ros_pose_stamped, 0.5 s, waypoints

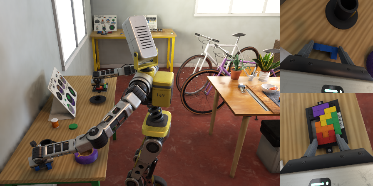R 568 -502 34, 16 -57 -81, -96 -27 0, 60. L 514 463 28, 38 -45 -81, -76 -65 0, 80. Base. Camera -216 1280 951, 20 -87 -45, -97 -22 0
right_pose: {position: {x: 0.5684, y: -0.5023, z: 0.0339}, orientation: {x: 0.756, y: -0.576, z: 0.249, w: 0.188}}
right_gripper: {position: 0.0601}
left_pose: {position: {x: 0.5139, y: 0.4625, z: 0.0275}, orientation: {x: 0.863, y: -0.399, z: 0.281, w: 0.130}}
left_gripper: {position: 0.0805}
base: {forward: 0.0000, left: 0.0000, turn_left: 0.000}

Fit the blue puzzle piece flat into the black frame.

right_pose: {position: {x: 0.5683, y: -0.5028, z: 0.0291}, orientation: {x: 0.756, y: -0.576, z: 0.249, w: 0.189}}
right_gripper: {position: 0.0741}
left_pose: {position: {x: 0.5140, y: 0.4625, z: 0.0274}, orientation: {x: 0.863, y: -0.399, z: 0.281, w: 0.131}}
left_gripper: {position: 0.0706}
